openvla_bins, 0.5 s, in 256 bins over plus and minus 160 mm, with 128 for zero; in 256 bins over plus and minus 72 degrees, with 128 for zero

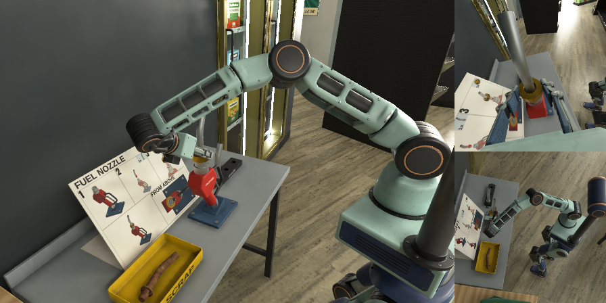R -87 6 910, 34 17 93, 91 18 -36, 54. Camera 720, 0 -88 -47

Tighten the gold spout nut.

132 127 129 128 74 99 134
